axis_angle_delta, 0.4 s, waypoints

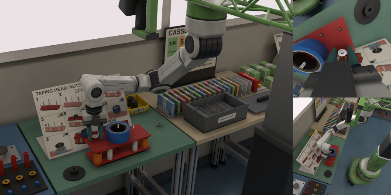R 578 326 103, 0 0 -100, 23 97 0, 36. Base. Camera -572 830 931, 74 -49 -46, -54 -84 4

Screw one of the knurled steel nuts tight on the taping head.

position: 0.0 0.0 0.0; rotation: 0.00 0.01 1.00 55.3
base: 0.0 0.0 0.0
